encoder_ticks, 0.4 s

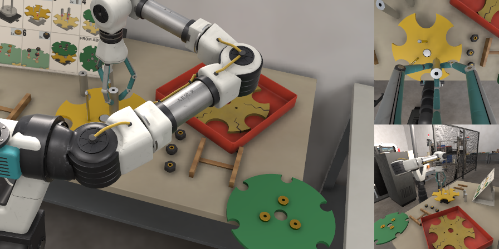R joints 106 47 -89 111 -80 96 11, 449 -135 184, 0 0 -100, -60 -80 0, 21, tips 0 -18 198, 15 8 198, -14 9 198. Torso joints 291. Base. Camera -632 -438 1140, 73 6 -68, 14 -99 7
3259,2587,1033,3314,1143,3139,2177,21,0,-18,198,15,8,198,-14,9,198,291,0,0,2048

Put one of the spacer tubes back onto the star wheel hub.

3212,2594,1002,3333,1089,3088,2184,7,0,-6,194,-1,-2,192,1,-1,192,291,0,0,2048
